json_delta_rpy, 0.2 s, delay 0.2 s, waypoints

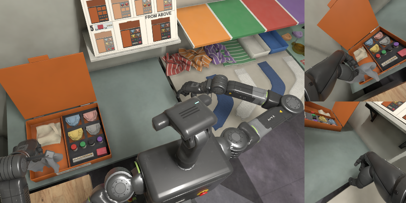R 366 -210 938, -1 17 -98, 76 64 11, 28, tips 15 17 124, 15 76 126, 6 43 74, -10 40 66, -22 40 59. L 249 489 1040, -6 0 -100, -100 1 6, 1, tips 14 -40 123, 21 -56 125, 5 -56 125, -13 -51 122, -28 -53 109. Base. Camera -114 215 1901, 46 -23 -86, -34 -94 7

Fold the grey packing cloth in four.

{"right": {"position": {"x": -0.3, "y": 0.1, "z": 0.1}, "rotation": {"roll": -0.1, "pitch": 0.2, "yaw": -0.4}, "grip": 0.28, "thumb": {"thumb_x": 0.1, "thumb_y": 0.1, "thumb_z": 0.0}, "index": {"index_x": -0.4, "index_y": -0.2, "index_z": -0.1}, "middle": {"middle_x": -0.2, "middle_y": 0.4, "middle_z": -0.4}, "ring": {"ring_x": -0.1, "ring_y": 0.9, "ring_z": -0.9}, "little": {"little_x": 0.5, "little_y": 0.2, "little_z": -0.4}}, "left": {"position": {"x": 0.3, "y": -0.3, "z": 0.7}, "rotation": {"roll": -0.2, "pitch": -0.2, "yaw": -0.8}, "grip": 0.00, "thumb": {"thumb_x": 3.1, "thumb_y": -12.2, "thumb_z": -4.9}, "index": {"index_x": -0.8, "index_y": 9.1, "index_z": -3.4}, "middle": {"middle_x": 0.1, "middle_y": 5.0, "middle_z": -2.2}, "ring": {"ring_x": 0.0, "ring_y": -0.6, "ring_z": -0.1}, "little": {"little_x": 0.2, "little_y": -0.6, "little_z": 0.0}}, "base": {"forward": -0.6, "left": 0.0, "turn_left": 0.0}}
